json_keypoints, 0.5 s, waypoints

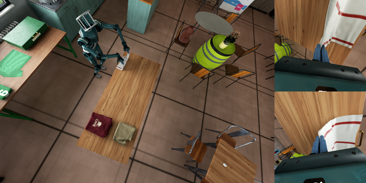R 660 -114 963, 47 0 -88, -88 0 -47, 3. L 659 151 964, 47 0 -88, -88 0 -47, 2. Base. Camera 1063 -1213 2724, 1 37 -93, 93 35 15
{"right": {"points": [603.8, -114.9, 1068.4, 670.2, -114.5, 967.8, 650.2, -114.5, 957.2]}, "left": {"points": [603.0, 150.7, 1070.3, 649.5, 151.2, 959.1, 669.4, 151.1, 969.6]}, "base": [0.0, 0.0, 0.000]}

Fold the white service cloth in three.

{"right": {"points": [637.6, -114.5, 1031.0, 705.8, -114.4, 931.8, 688.4, -114.4, 921.9]}, "left": {"points": [637.1, 151.0, 1032.3, 687.7, 150.8, 922.9, 705.9, 150.9, 933.4]}, "base": [0.1, 0.0, 0.000]}
